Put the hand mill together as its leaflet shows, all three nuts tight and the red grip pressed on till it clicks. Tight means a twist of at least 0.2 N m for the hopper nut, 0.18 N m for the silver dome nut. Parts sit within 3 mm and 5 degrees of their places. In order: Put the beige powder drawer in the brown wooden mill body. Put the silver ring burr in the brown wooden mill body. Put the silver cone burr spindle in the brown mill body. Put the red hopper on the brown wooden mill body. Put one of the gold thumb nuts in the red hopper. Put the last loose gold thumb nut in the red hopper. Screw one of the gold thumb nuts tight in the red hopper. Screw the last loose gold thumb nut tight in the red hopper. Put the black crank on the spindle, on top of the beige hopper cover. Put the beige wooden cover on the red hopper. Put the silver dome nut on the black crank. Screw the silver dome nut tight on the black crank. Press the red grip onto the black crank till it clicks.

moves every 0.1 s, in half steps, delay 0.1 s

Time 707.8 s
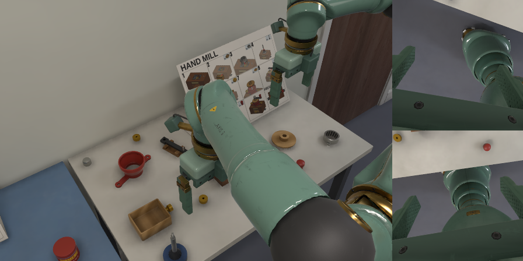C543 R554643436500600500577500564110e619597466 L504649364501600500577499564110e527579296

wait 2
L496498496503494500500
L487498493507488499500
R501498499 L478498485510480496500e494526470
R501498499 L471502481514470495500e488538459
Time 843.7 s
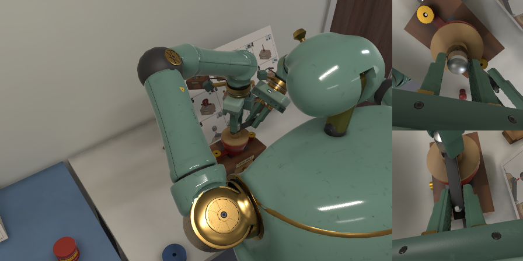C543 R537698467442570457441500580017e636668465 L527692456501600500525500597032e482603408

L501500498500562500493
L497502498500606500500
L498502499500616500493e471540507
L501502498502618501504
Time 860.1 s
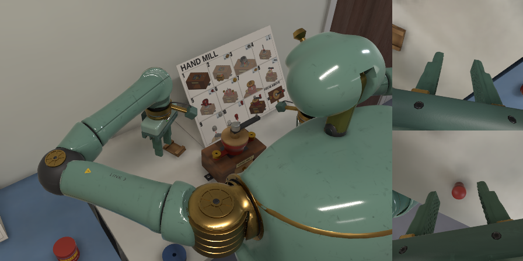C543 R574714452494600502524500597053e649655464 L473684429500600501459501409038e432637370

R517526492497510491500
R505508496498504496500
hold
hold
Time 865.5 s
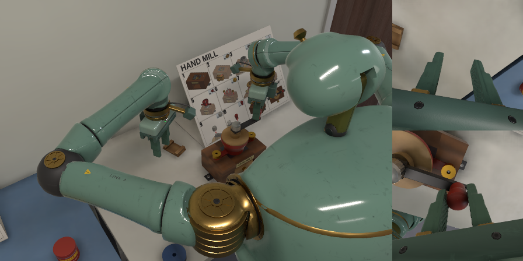C543 R542691470500600500535500594026e614640475 L473685429500600500459500409038e431637369

R498486499
hold
hold
hold
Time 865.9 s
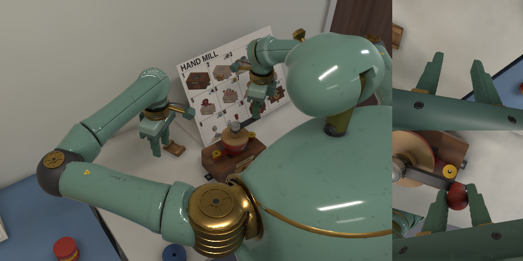C543 R542689470500600500535500594026e614639475 L473685429500600500459500409038e431637369

R499500497
R498504496
R499504494500504500500
R502500494500506500500
hold
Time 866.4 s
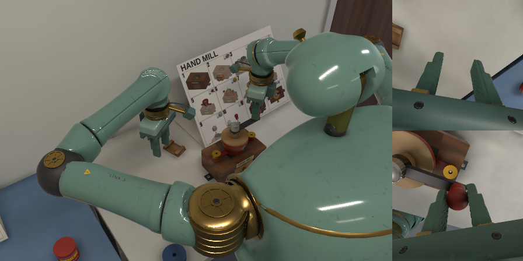C543 R542690469500600500536500593026e613639475 L473685429500600500459500409038e431637369

hold
hold
R503500499
R504502501
hold
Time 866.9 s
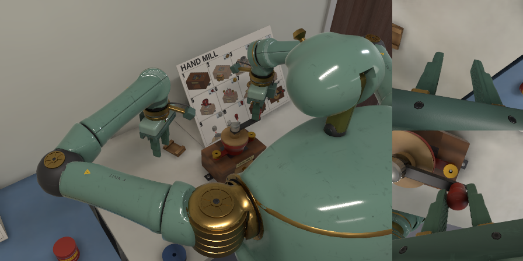C543 R542690469500600500537500593026e614639475 L473685429500600500459500409038e431637369

hold
hold
R500500500500502500517
hold
hold
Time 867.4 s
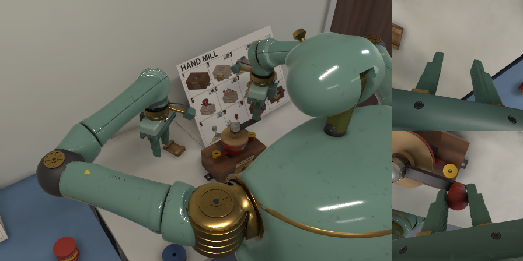C543 R542690469500600500538500593044e614639475 L473685429500600500459500409038e431637369

R501500498
R501488498
R501464498
R513440494500500500509e508464498
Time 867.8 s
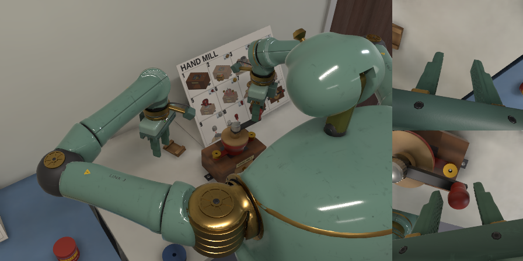C543 R542687469500600500538500593043e614637475 L473685429500600500459500409038e431637369

R533422483e527450496
R556420470501500498524e546442492
R574428460
R577442459500500500509
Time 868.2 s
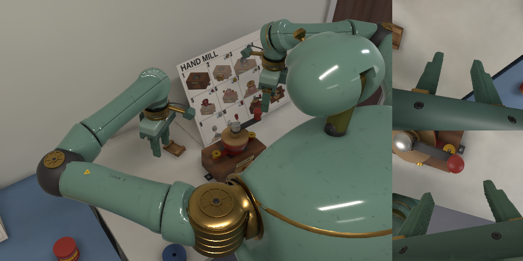C543 R552672464500600501538499593068e623626473 L473685429500600500459500409038e431637369

R562458467498500499500
R540474479
R518490490
R505498496
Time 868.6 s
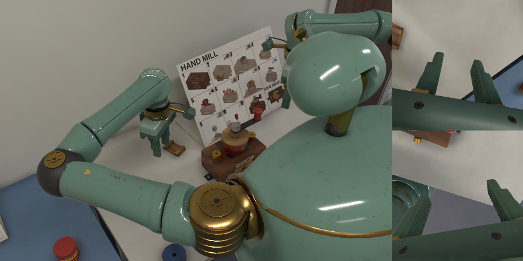C543 R561665459499600500538500593078e632622471 L473685429500600500459500409038e431637369

hold
hold
hold
hold
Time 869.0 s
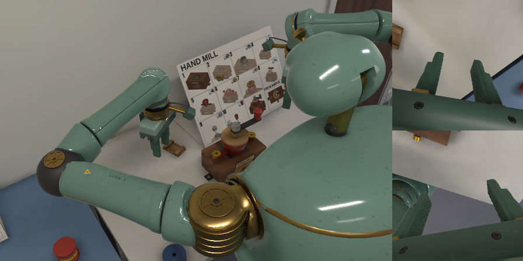C543 R561665459500600500538500593078e632622471 L473685429500600500459500409038e431637369

hold
hold
hold
hold
